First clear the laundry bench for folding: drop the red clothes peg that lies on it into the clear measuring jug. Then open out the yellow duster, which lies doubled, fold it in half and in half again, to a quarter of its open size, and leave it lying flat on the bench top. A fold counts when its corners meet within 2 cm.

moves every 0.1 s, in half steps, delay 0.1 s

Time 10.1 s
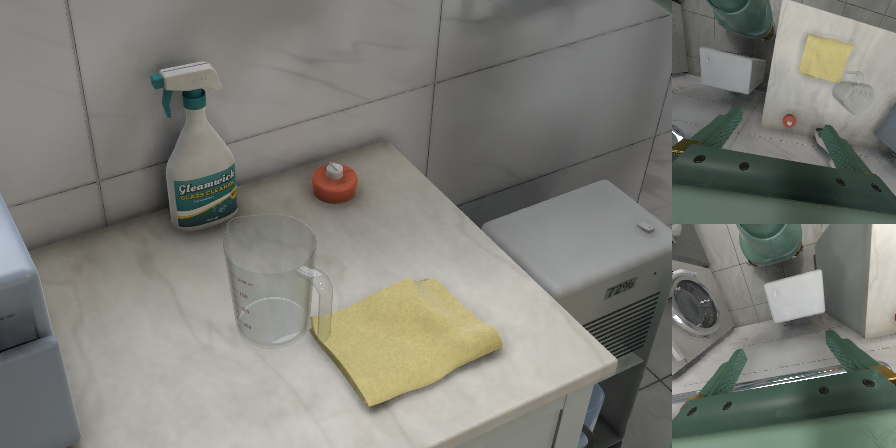C539 R628650591500600498412499453110e700593597 L548625528501600501413501451110e563580459

hold
L499504497500496500500
L499512494500490500495
R501498498 L496524491500482500500
R501498498 L495534485500476500496
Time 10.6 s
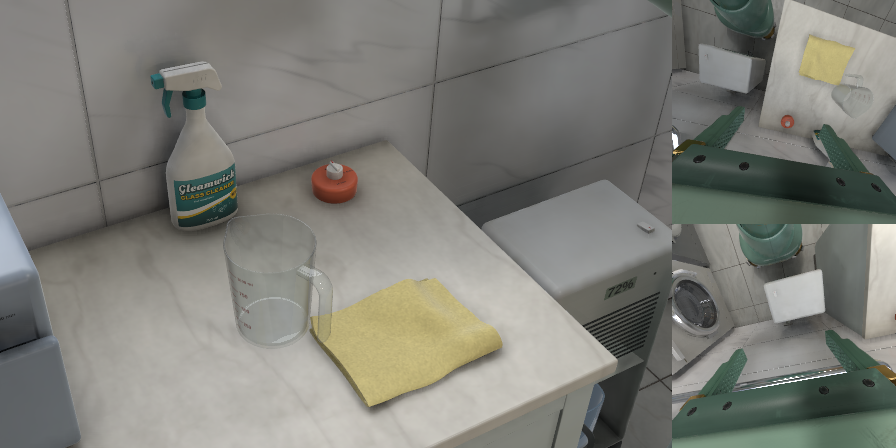C539 R628650591500600498412499453110e699593597 L548628527501600501417501444105e562581457

L495538485500472500500
L493538484500470500496
L493538484500470500500
L492538486500472500497
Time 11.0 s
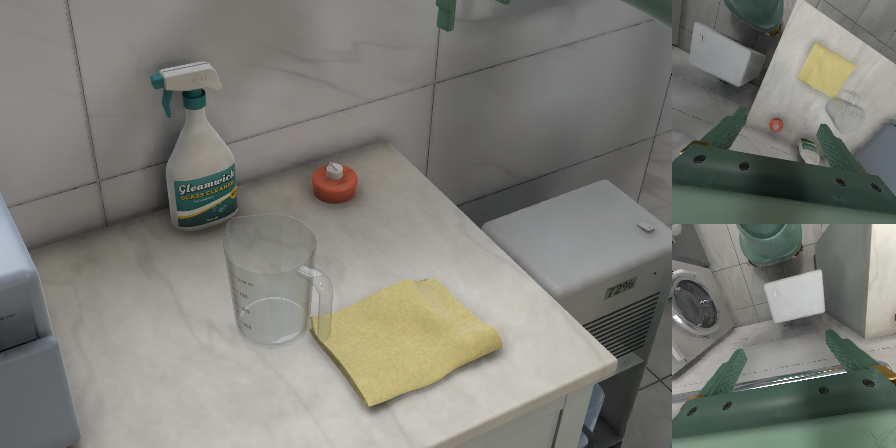C539 R628650591500600498412499453110e699593597 L546636525501600501430501429097e562583455

L492538486500472500500e491522485
L493538484500472500496
L493538484500472500500
L493538484500470500497
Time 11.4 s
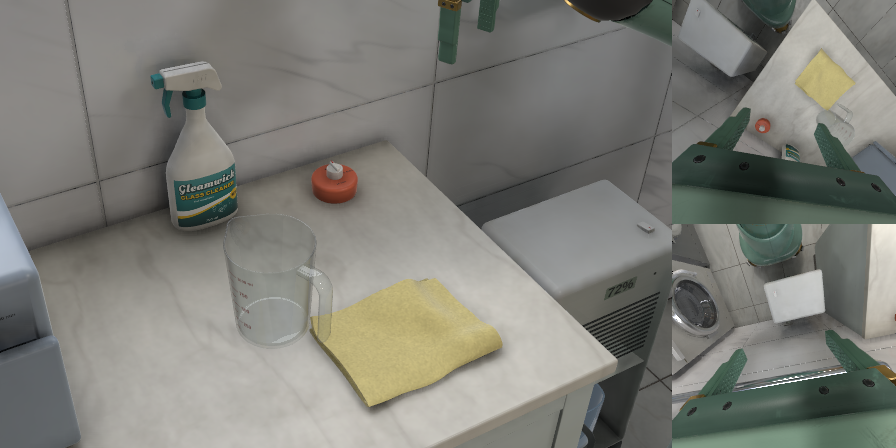C539 R628650591500600498412499453110e699593597 L544646522501600501449501414090e560588451

L492538486500470500500
L492538486499470502496
L492538486501472503500
L493536484502472501497
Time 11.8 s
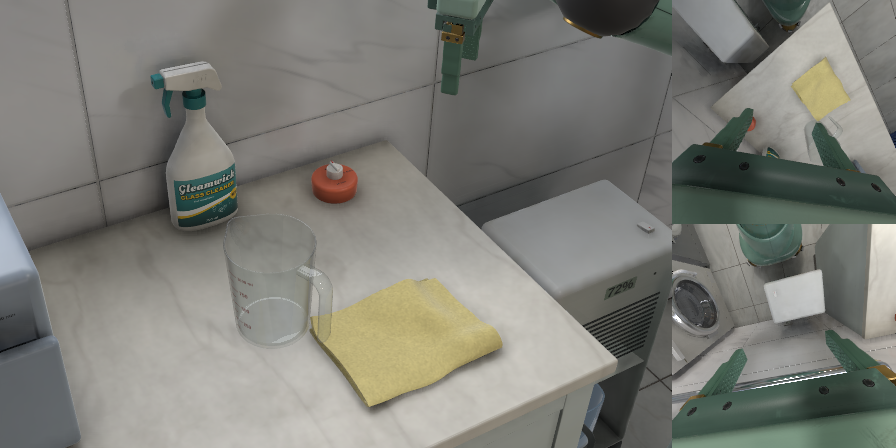C539 R628650591500600498412499453110e699593597 L542654520499600501470501405083e559591449

L493538484500470500500
L493538484500470500496e495516492
L493538484500472500500e495520490
L493538484500472500496
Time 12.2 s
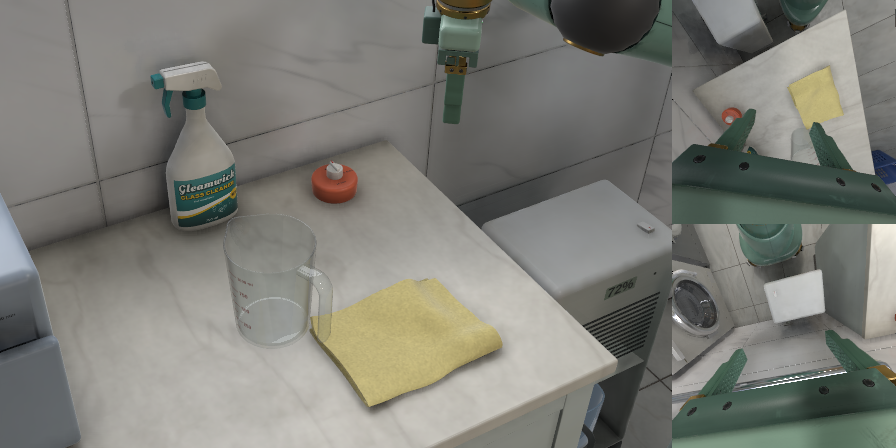C539 R628650591500600498412499453110e699593597 L540663517500600501492501400076e558594447

L493538484500472500500
L493538484500470500497
L494538487500470500500
L492538486500470500496
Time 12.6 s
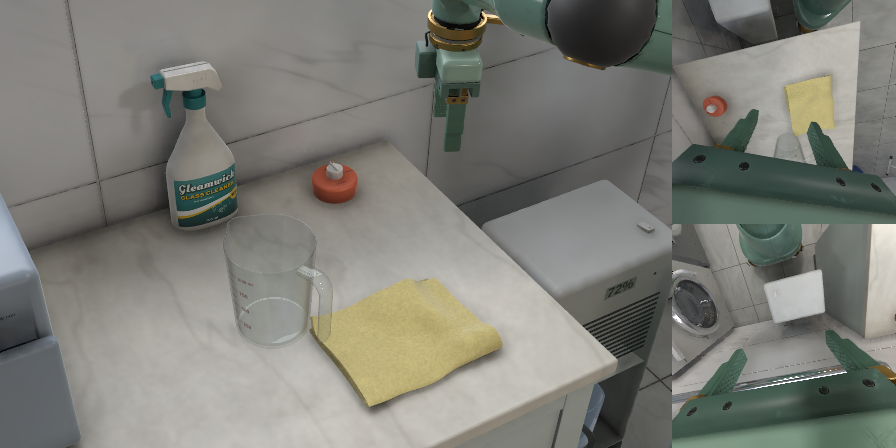C539 R628650591500600498412499453110e699593597 L537672514500600501514501401069e558596446

L493538484499472502500
L493538484501472503497
L493538484502472501500
L493538484500470500500
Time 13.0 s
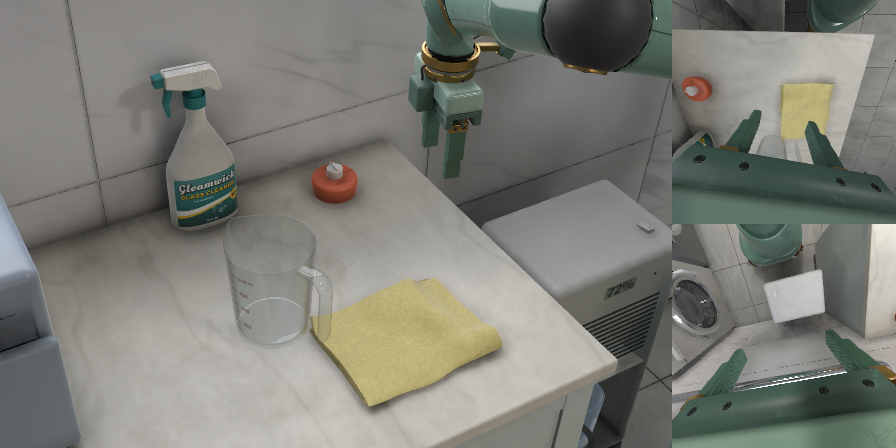C539 R628650591500600498412499453110e699593597 L535681511499600501535501407062e557598445

L494532487500474500500
L495524490500482500500
L497514493500490500500
L499506497500496500503
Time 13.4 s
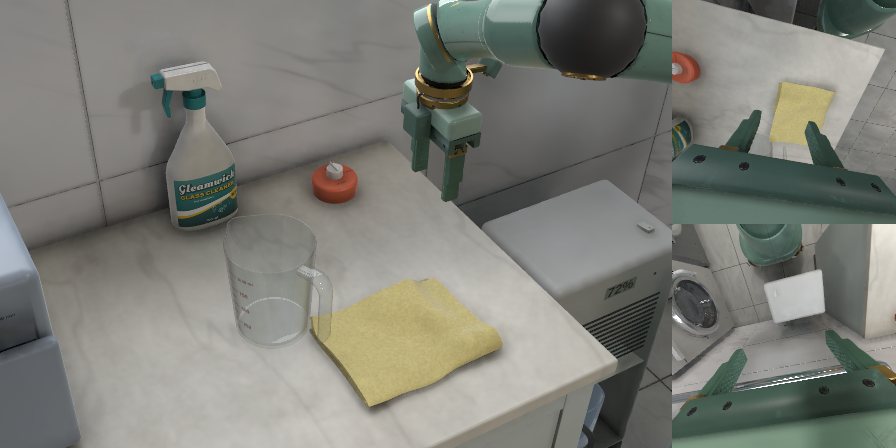C539 R628650591500600498412499453110e699593597 L533686509499600501549501413062e556599446

hold
L500498500500500500496
hold
hold
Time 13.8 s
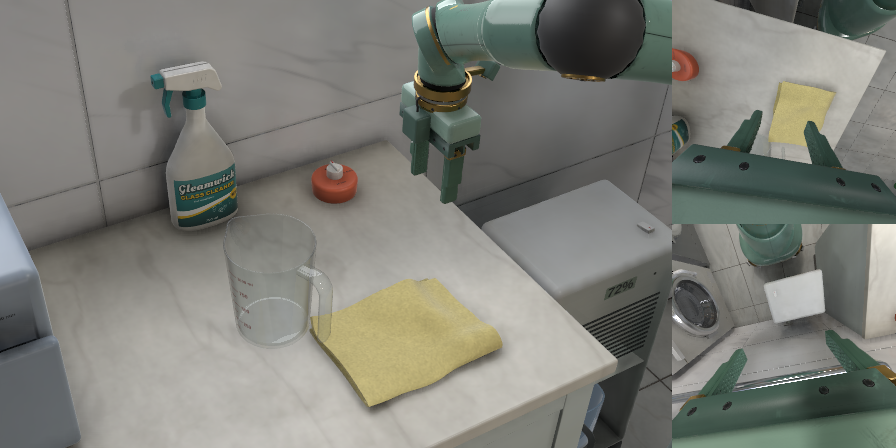C539 R628650591500600498412499453110e699593597 L533687509499600501549501413060e556599446

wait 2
L501506487
L500516469500500500503
L498528454
L495536443499500502492
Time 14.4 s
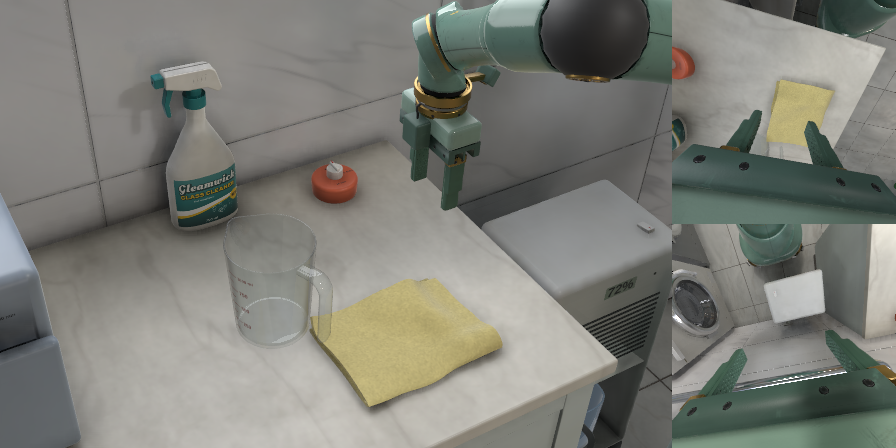C539 R628650591500600498412499453110e699593597 L533689504499600501549501413063e558599443

L496540441
L497544444500500500500
L496546449
L496548453500500500496
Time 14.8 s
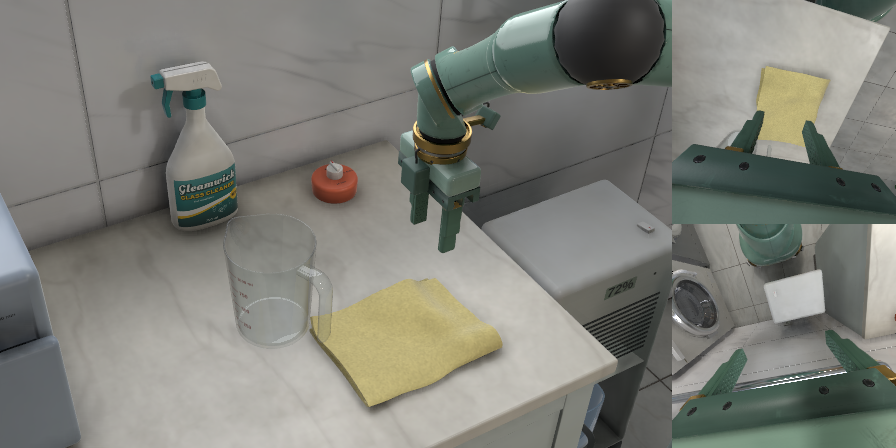C539 R628650591500600498412499453110e699593597 L532699492499600501549501413055e559599440

L497550456
L496552460
L495552462
L496554465
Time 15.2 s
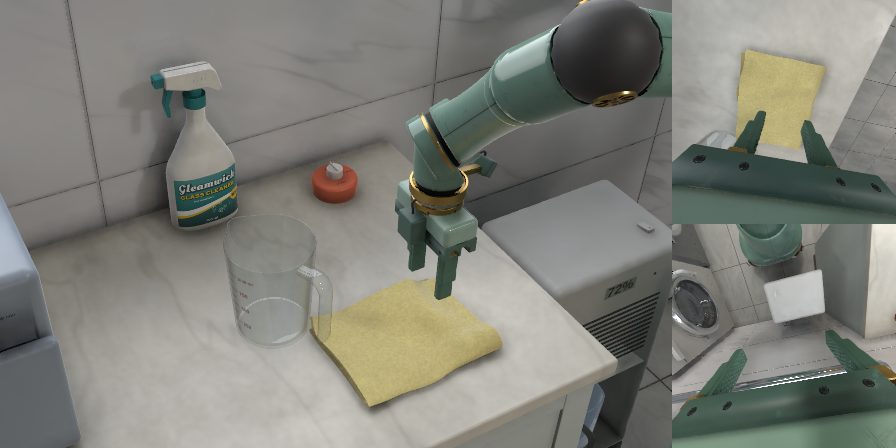C539 R628650591500600498412499453110e699593597 L531710483499600501549501413051e558604439

L497558467
L498558473
L498548480
L498534487
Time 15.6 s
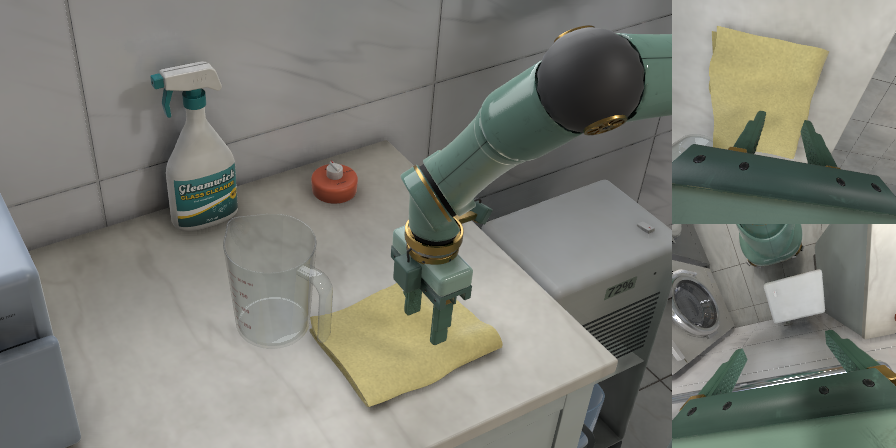C539 R628650591500600498412499453110e699593597 L530723477499600501549501413051e556612439

L500518493
hold
hold
hold
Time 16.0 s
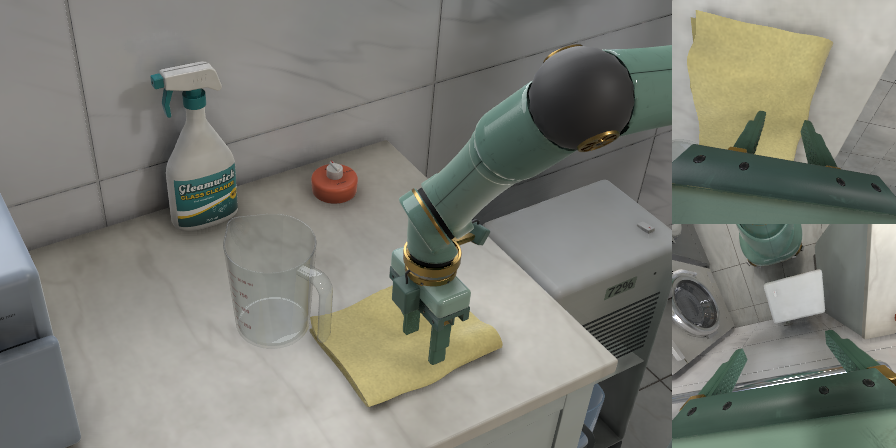C539 R628650591500600498412499453110e699593597 L530726475499600501549501413051e555613439

hold
L500498500
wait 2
L500502500
L500508500
L502514501
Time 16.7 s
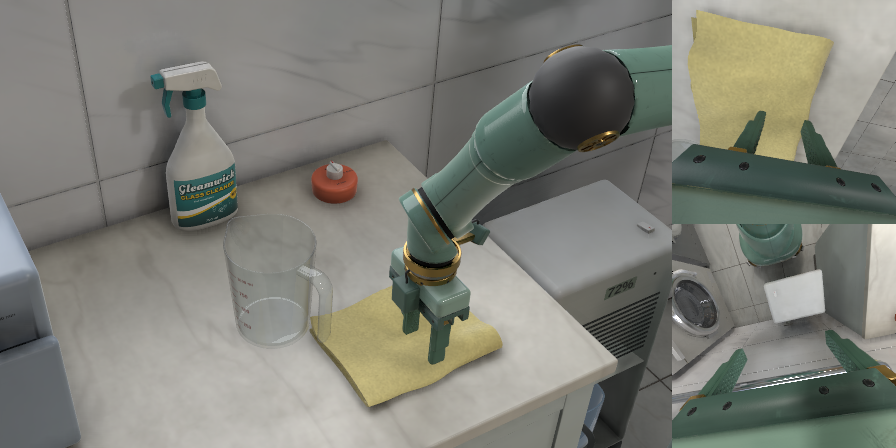C539 R628650591500600498412499453110e699593597 L530727475499600501549501413051e555614440

L501518503
L501518503
L500516500
L500514500
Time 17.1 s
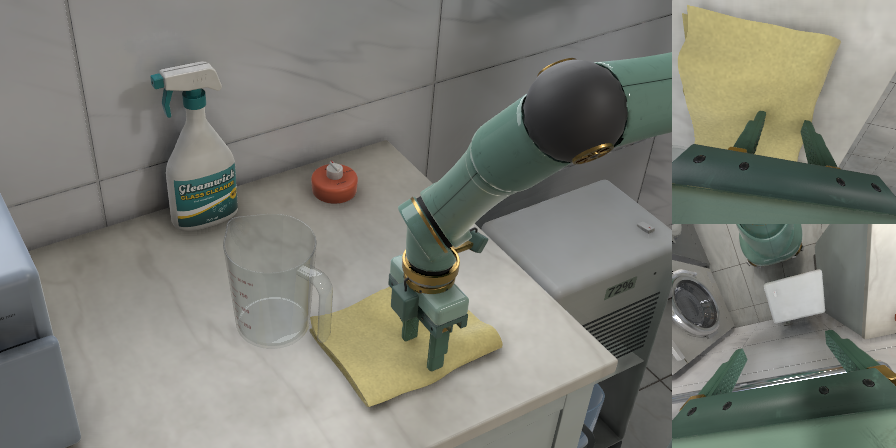C539 R628650591500600498412499453110e699593597 L530731476499600501549501413051e554618440

L502510501
hold
hold
L500502500
hold
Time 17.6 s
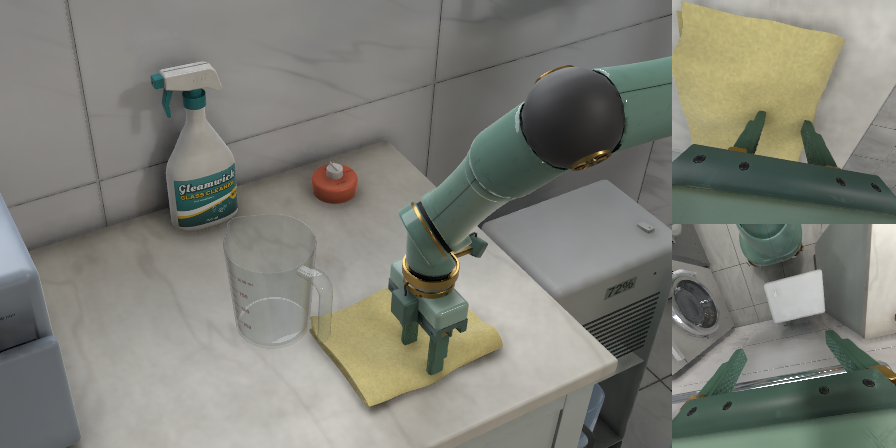C539 R628650591500600498412499453110e699593597 L530732476499600501549501413050e554619440

L500502500500500500493
hold
hold
hold
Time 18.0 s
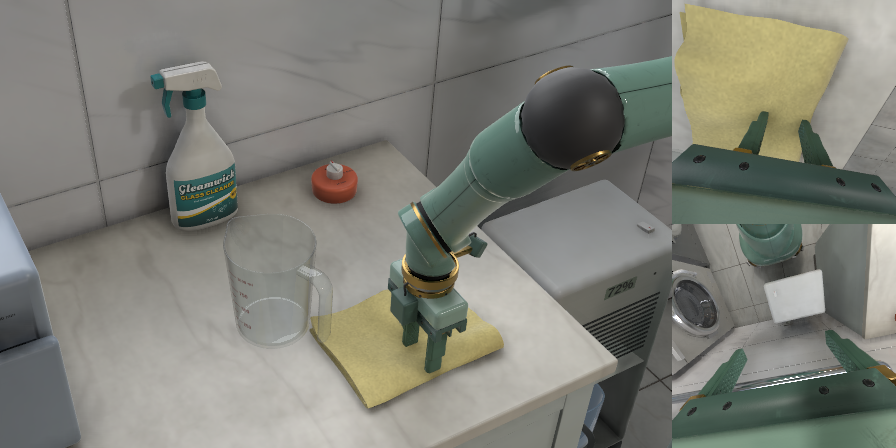C539 R629650591500600498412499453110e699593597 L530732476499600501549501413044e554619440

L503502499500500500494
hold
hold
hold
L501502498500500500494
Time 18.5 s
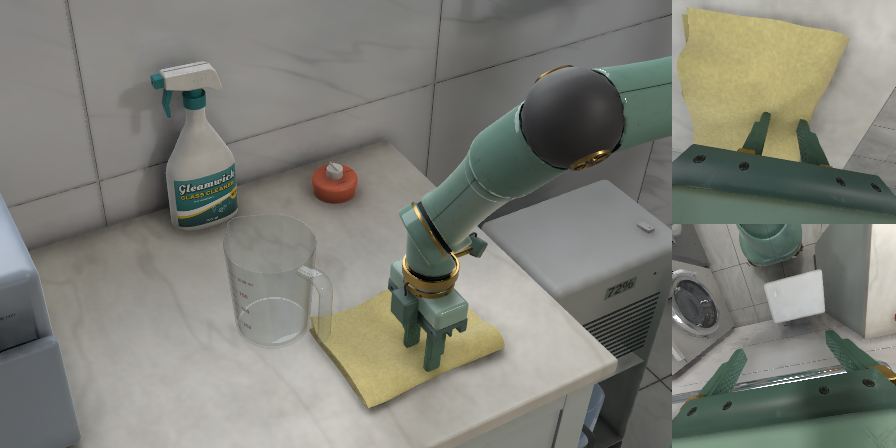C539 R628650591500600498412499453110e699593597 L530732476499600501550502413038e554619440

hold
hold
hold
L501502498498500499494
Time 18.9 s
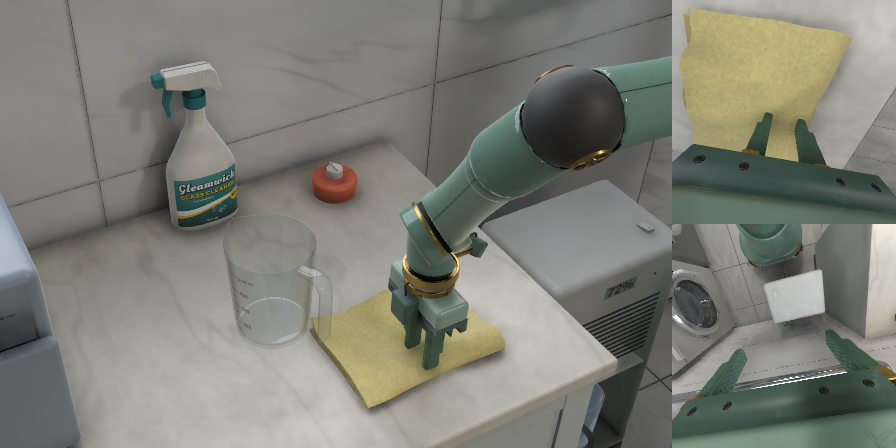C539 R628650591500600498412499453110e699593597 L530732476498600501550502413033e554619440

hold
hold
hold
L501502498500500500494
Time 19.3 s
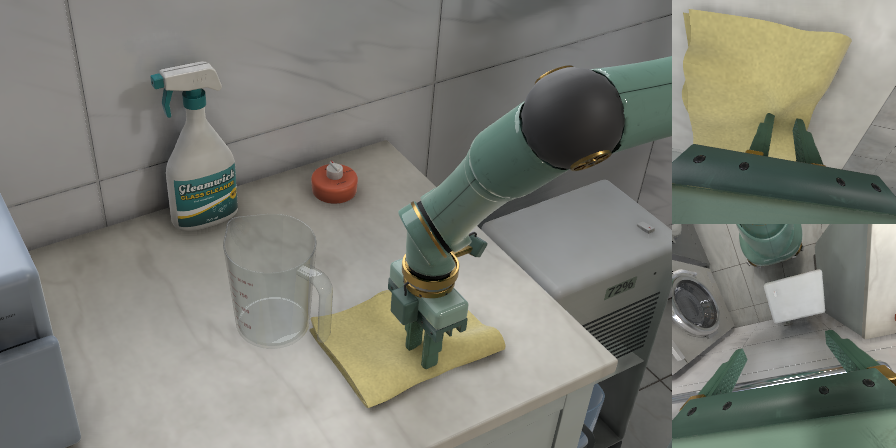C539 R628650591500600498412499453110e699593597 L530732476499600501550501413027e554619440

hold
hold
hold
L501502498500502500492
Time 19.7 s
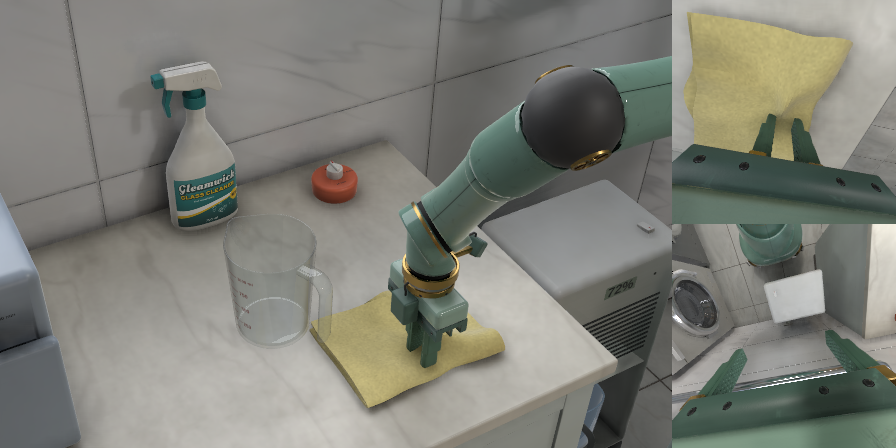C539 R628650591500600498412499453110e699593597 L530732476499600501550501413023e554619440

hold
hold
hold
L503502499500500500491
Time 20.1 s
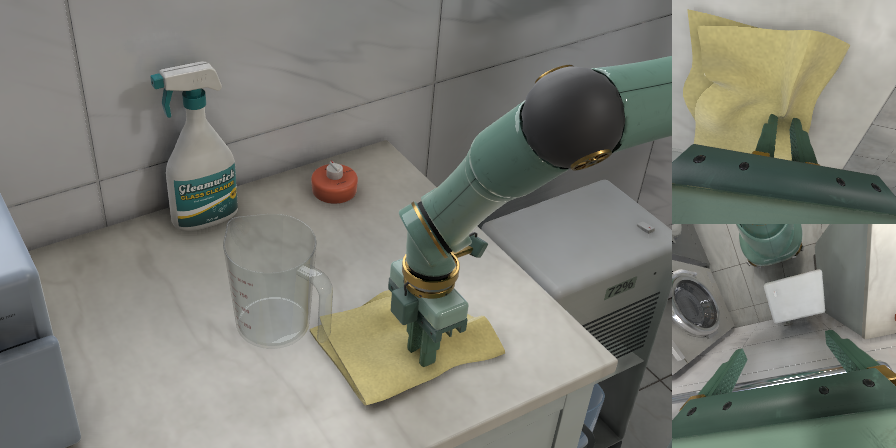C539 R628650591500600498412499453110e699593597 L530732476498600501549501413019e554619440

L503502499500500500491
L501502498498500499493
hold
L503502499500500500493
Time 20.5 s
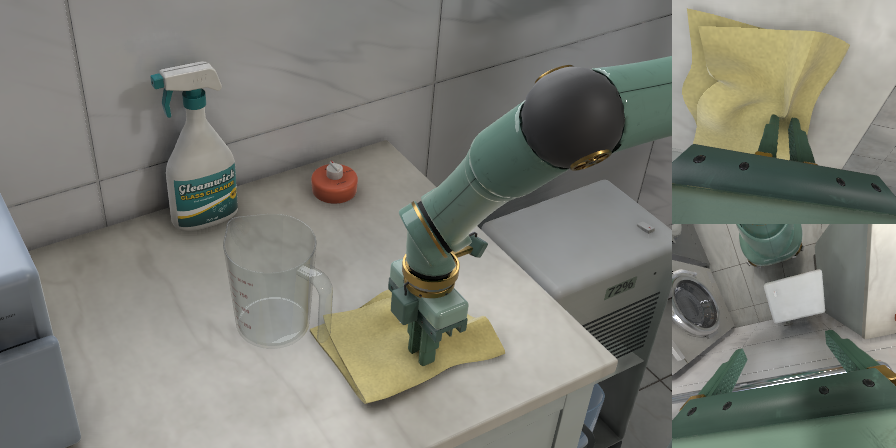C539 R628650591500600498412499453110e699593597 L530732476499600500549501413012e554619440

L502502501501500498494
L502502501501500498494
L500502500
hold
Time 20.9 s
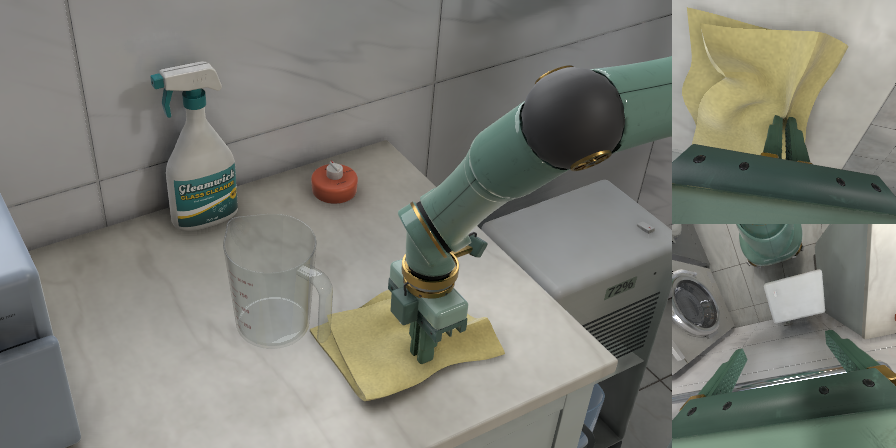C539 R628650591500600498412499453110e699593597 L530732476499600501549501413007e554619440

hold
L502492501
L505480503
L506466506500500500490
L507456507
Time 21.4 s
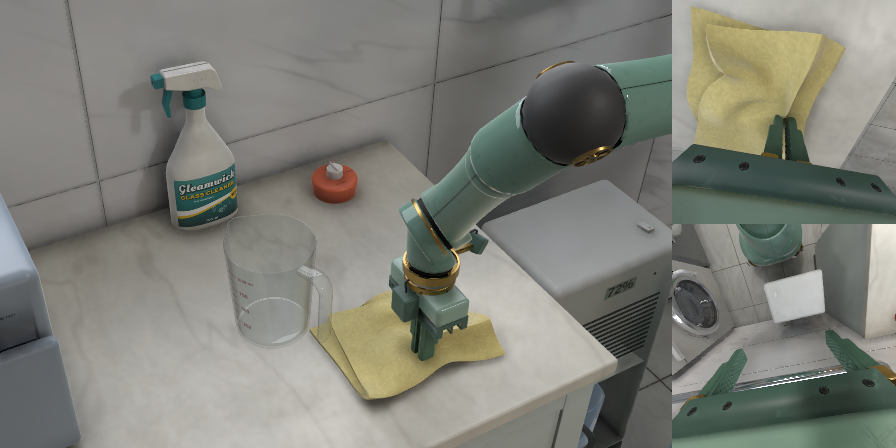C539 R628650591500600498412499453110e699593597 L530729476499600501549501413006e555615440

L505452508
L505454508
L505454510e511468493
L507454511e512472491
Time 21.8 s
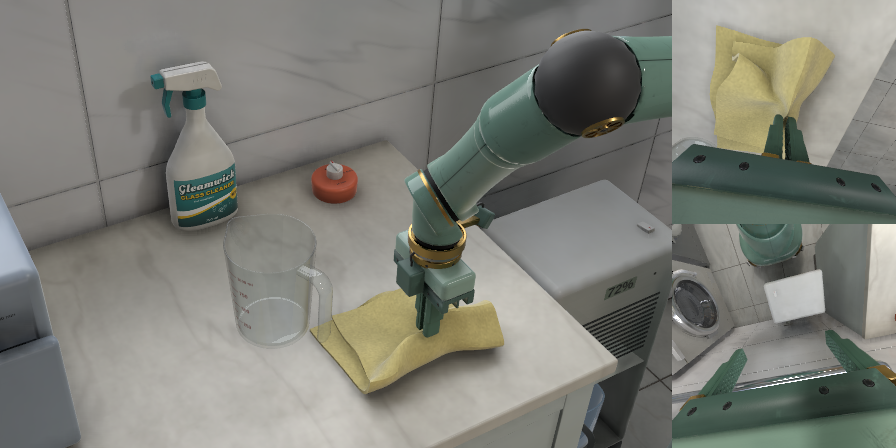C539 R628650591500600498412499453110e699593597 L532719478499600501549501413006e557607439

L507454511
L504456512
L504458517
L503456518
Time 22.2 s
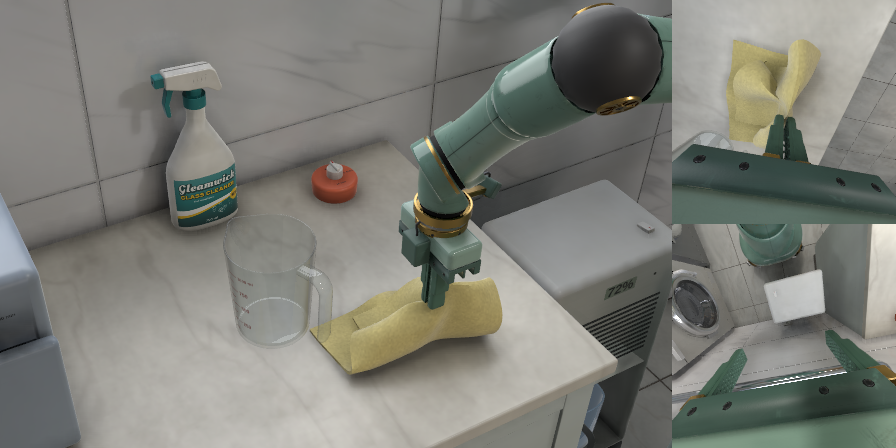C539 R628650591500600498412499453110e699593597 L533709481499600501549501413004e559601438

L504456521
L501458524
L500458526
L500458526
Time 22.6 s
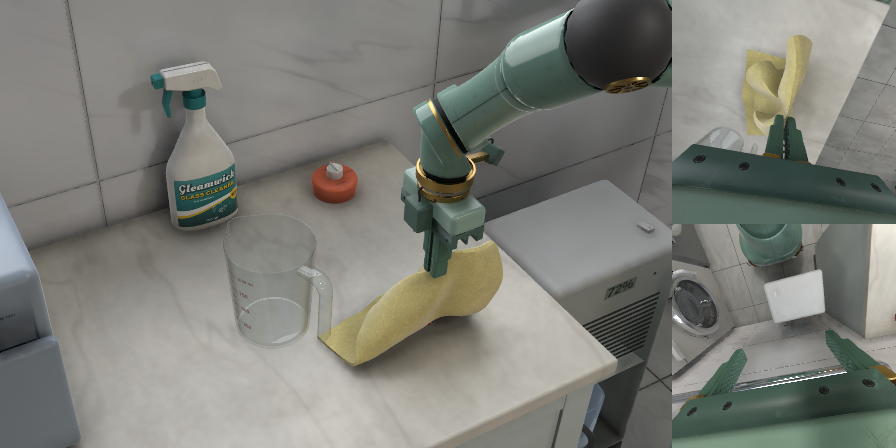C539 R628650591500600498412499453110e699593597 L533701485499600501549501413004e561597439

L498460527
L497462528
L497462528
L497462528
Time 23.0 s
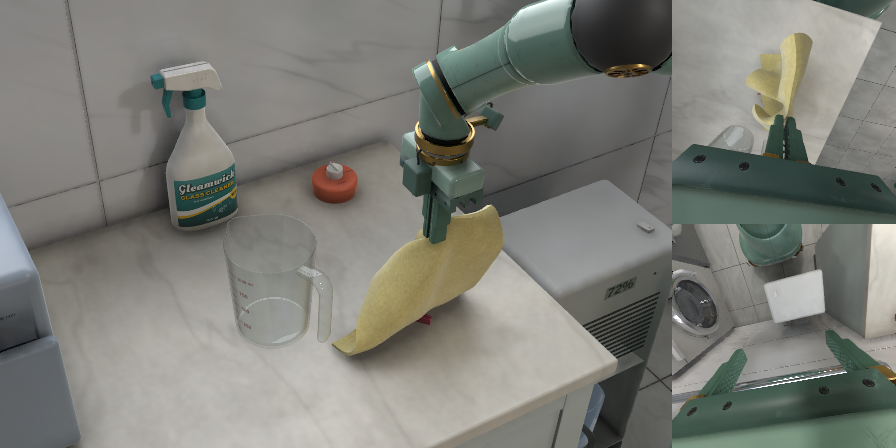C539 R628650591500600498412499453110e699593597 L532691492499600501549501413004e562593440

L497462528
L494464529
L491464530
L489464533
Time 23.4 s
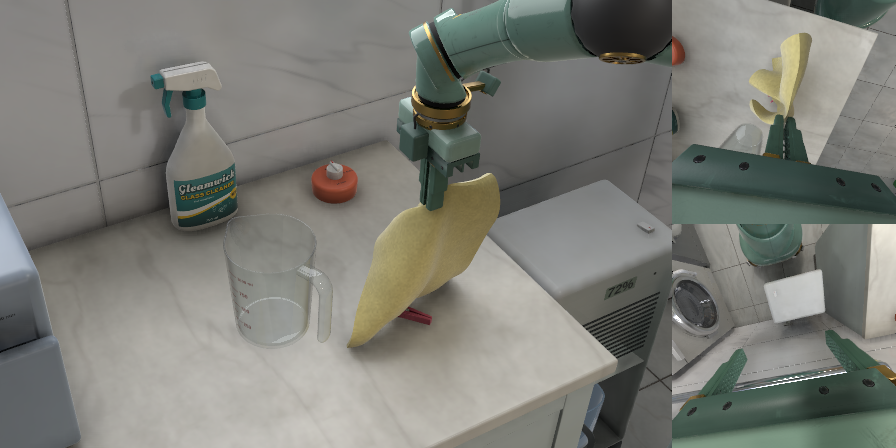C539 R628650591500600498412499453110e699593597 L531683499499600501549501413004e561592442

L488466535
L488468535
L489472538e488506519
L488476539
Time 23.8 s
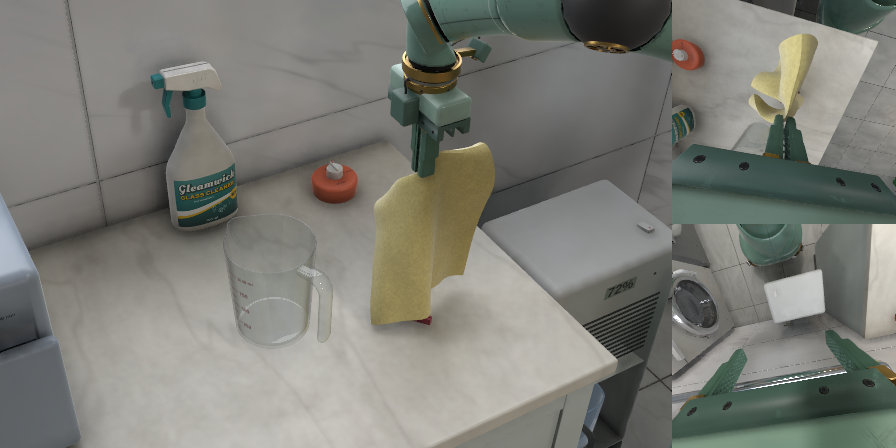C539 R628650591500600498412499453110e699593597 L528676506499600501549501413004e559592447

L486484538
L486488538
L487490541
L485490543
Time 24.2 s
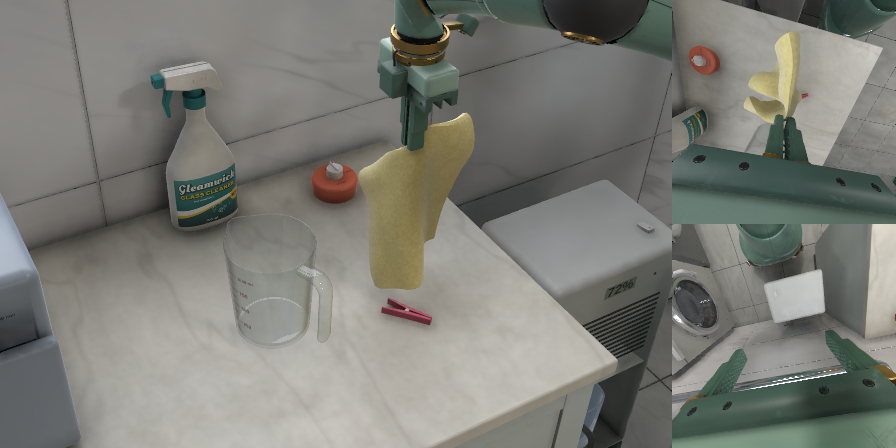C539 R628650591500600498412499453110e699593597 L525673515499600500549501413004e556593454

L484492544
L483494543
L486496534
L490496527
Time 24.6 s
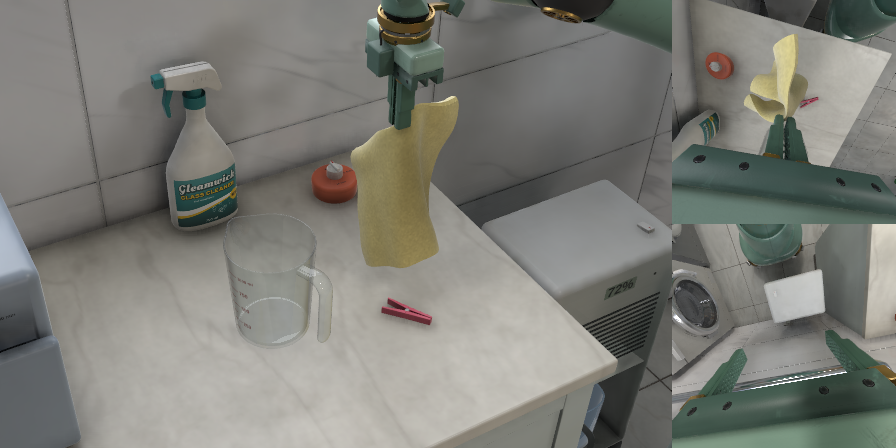C539 R628650591500600498412499453110e699593597 L522672524499600500549500413004e555592462

L496496514
hold
hold
hold
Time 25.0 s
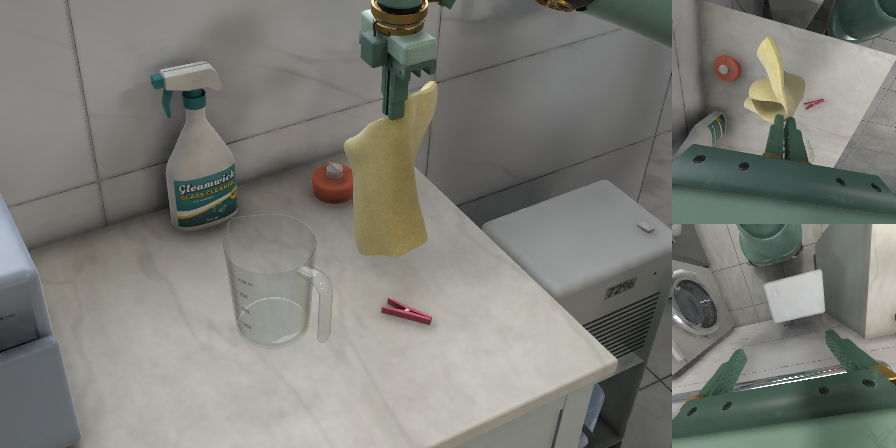C539 R628650591500600498412499453110e699593597 L520671527499600501549501413004e554592466

L500500500
hold
hold
L501498498
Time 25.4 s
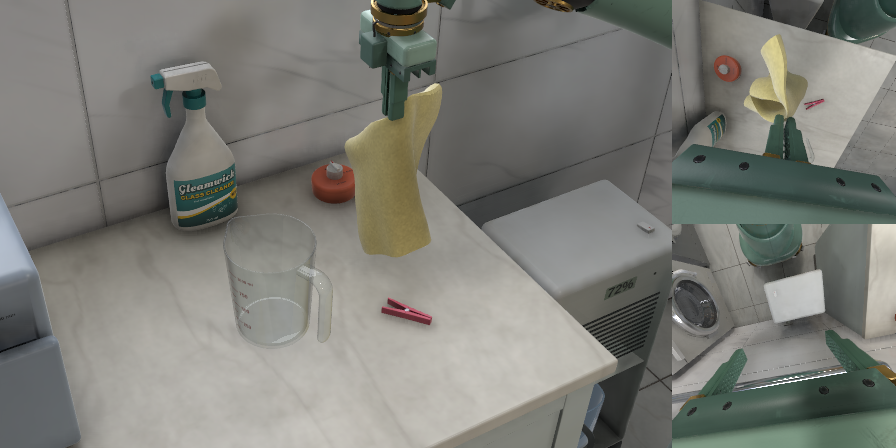C539 R628650591500600498412499453110e699593597 L520671527499600501549501413004e554592466

hold
hold
hold
hold
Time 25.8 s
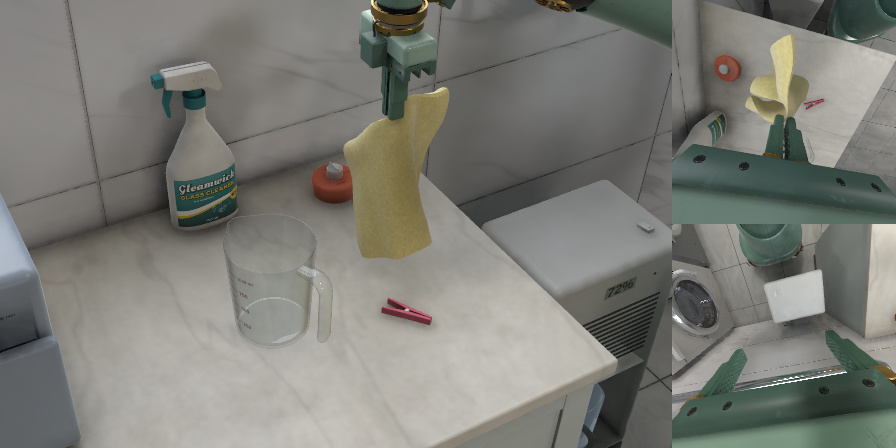C539 R628650591500600498412499453110e699593597 L520671527499600501549501413004e554592466

hold
hold
hold
hold
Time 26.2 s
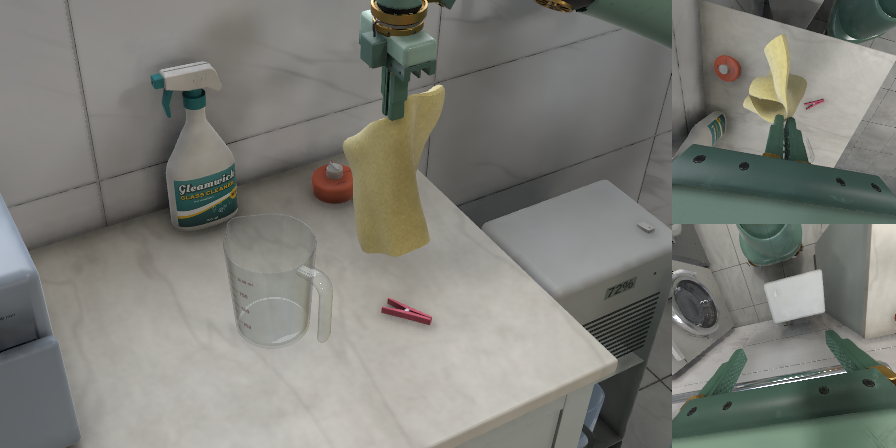C539 R628650591500600498412499453110e699593597 L520671527499600501549501413004e554592466

hold
hold
hold
hold
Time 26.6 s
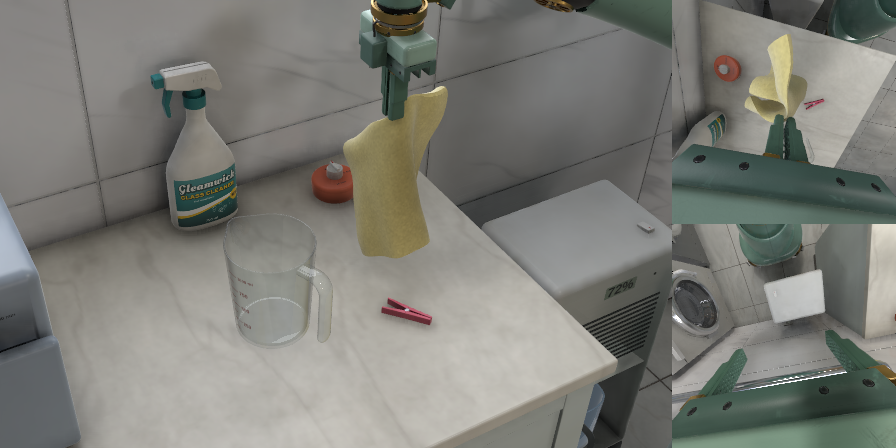C539 R628650591500600498412499453110e699593597 L520671527499600501549501413004e554592466

hold
hold
hold
hold
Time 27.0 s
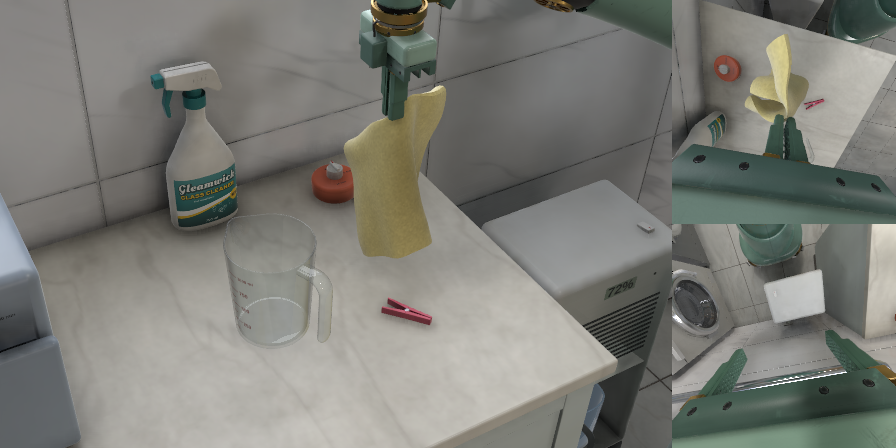C539 R628650591500600498412499453110e699593597 L520671527499600501549501413004e554592466

hold
hold
hold
hold
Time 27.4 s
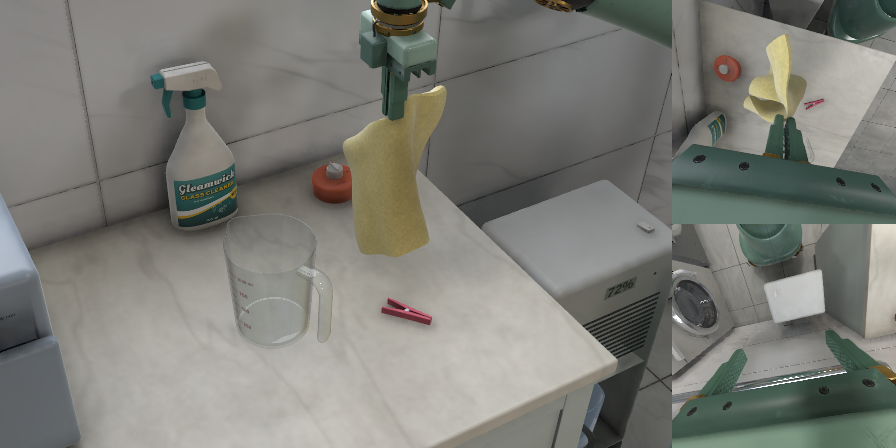C539 R628650591500600498412499453110e699593597 L520671527499600501549501413004e554592466

hold
hold
L500498519
L499498539
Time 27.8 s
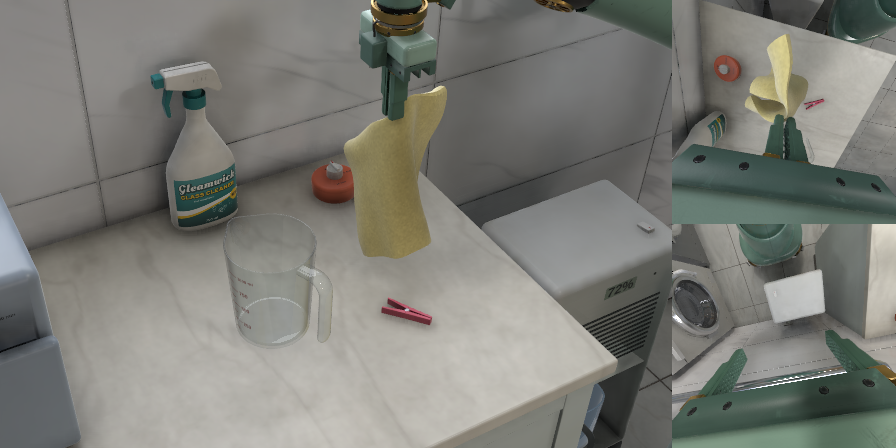C539 R628650591500600498412499453110e699593597 L520671528499600501549501413004e554592467

L499500558
L499500570
L503500568e496514556
L506500562e493526542
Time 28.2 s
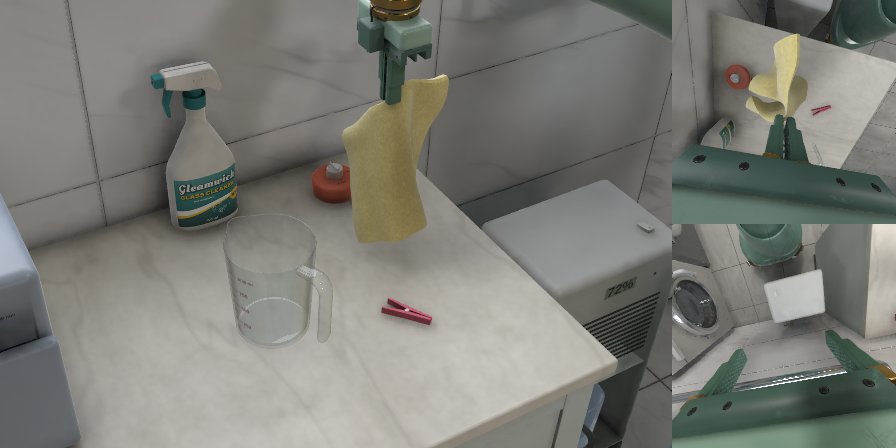C539 R628650591500600498412499453110e699593597 L520671541499600500549500413004e553592481

L504500554e493526538
L506502548e500516535
L509502543e502512532
L509502536e499516528
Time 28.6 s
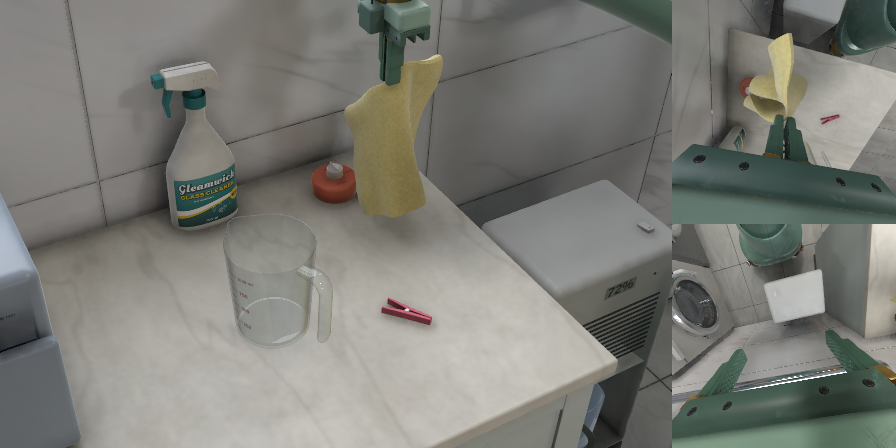C539 R628650591500600498412499453110e699593597 L521672553499600500549501413004e553597489

L508502529e501512522
L510504522
L508504517
L509504512
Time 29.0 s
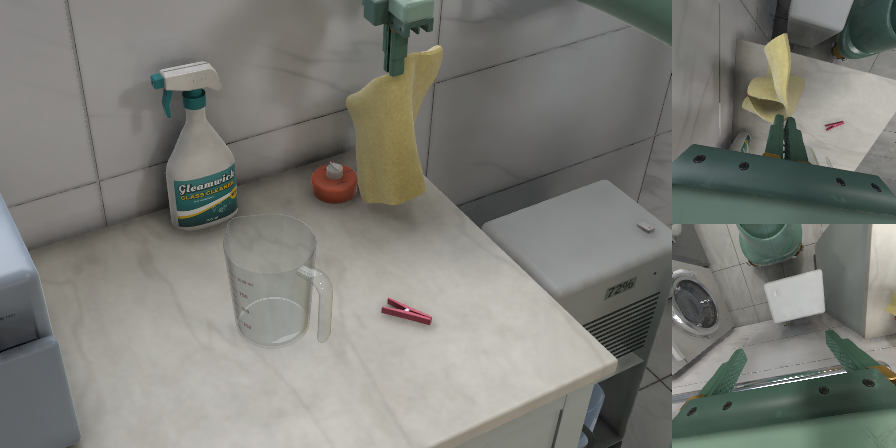C539 R628650591500600498412499453110e699593597 L523673559499600501549501413004e553599494

L507506507
L508510498
L513516487
L517522475
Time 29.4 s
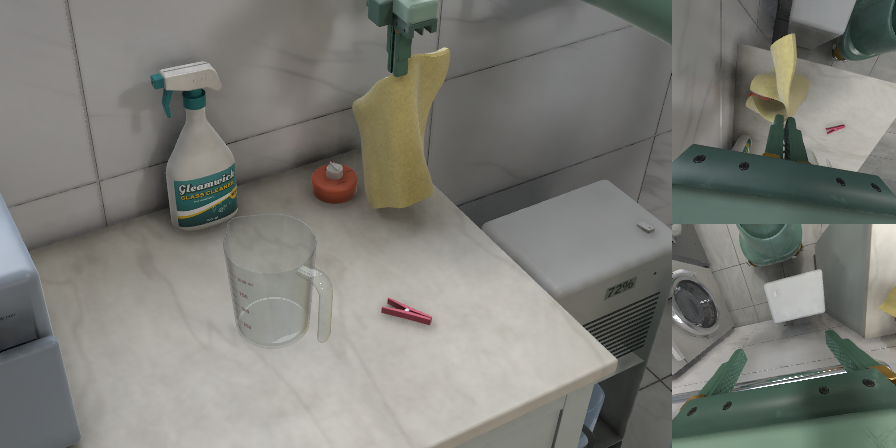C539 R628650591500600498412499453110e699593597 L524675560499600501549501413004e553599494

L520528468
L522532464
L524532465
L521530466
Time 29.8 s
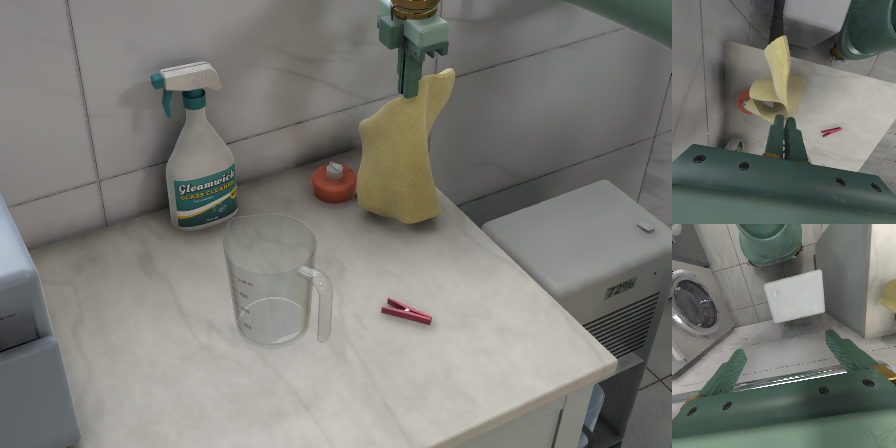C539 R628650591500600498412499453110e699593597 L528681554499600501549501413004e552599488

L520526468
L521524470
L519524469
L519524469
